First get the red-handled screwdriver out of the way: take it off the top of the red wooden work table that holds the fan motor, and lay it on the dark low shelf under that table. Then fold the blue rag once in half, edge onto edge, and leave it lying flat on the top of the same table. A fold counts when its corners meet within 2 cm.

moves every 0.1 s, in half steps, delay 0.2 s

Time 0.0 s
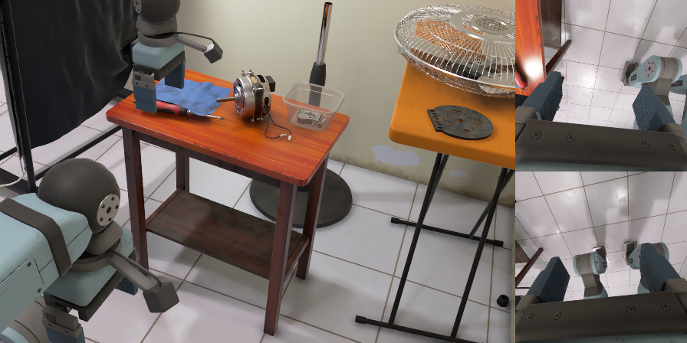C537 R462637357500600500463500407094e410598272 L464632481500600500463500407094e411543554

hold
L507510500
L520524500500500500493
L536544499
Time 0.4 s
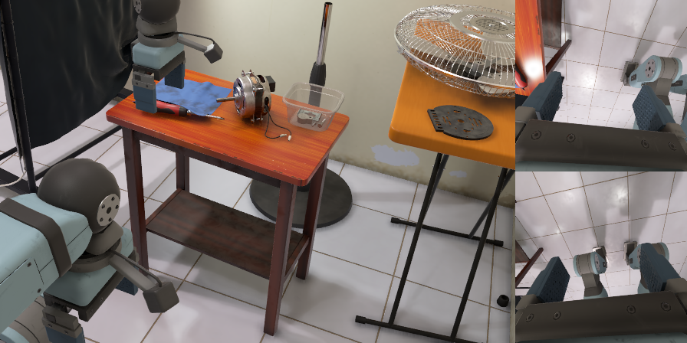C537 R462637357500600500463500407094e410598272 L465633481500600500463500407094e411543554

L550560497500500500488
L557572497
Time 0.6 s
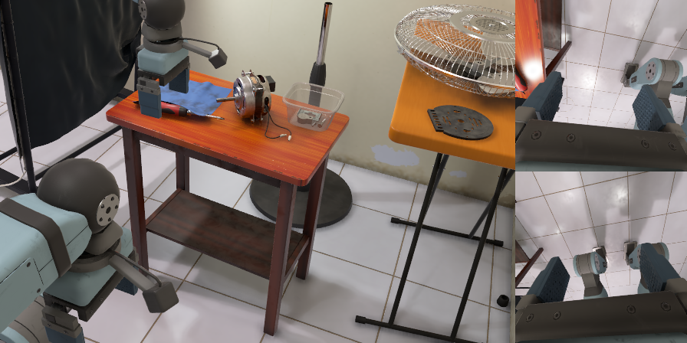C537 R462637357500600500463500407094e410598272 L468637481500600500463500407088e414549554

L561576498500500500495
L560574500
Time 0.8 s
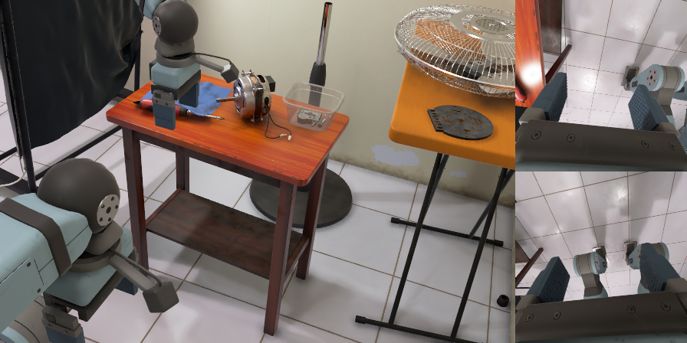C537 R462637357500600500463500407094e410598272 L475645481500600500463500407082e419560554

L556570499
L546556499
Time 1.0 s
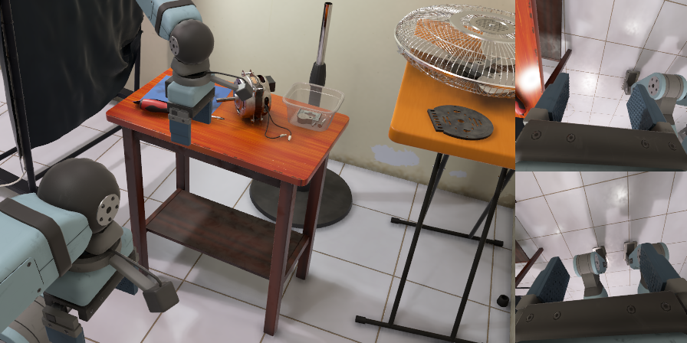C537 R462637357500600500463500407094e410598272 L483655481499600500463499407077e422571553

L534540498
L518522499
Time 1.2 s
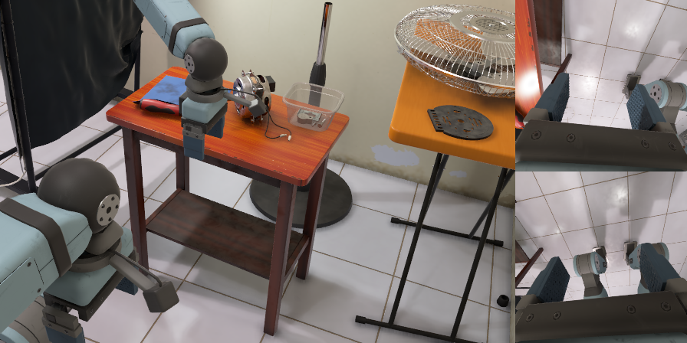C537 R462637357500600500463500407094e410598272 L488661480499600500463499407077e425579551

L506508499
hold
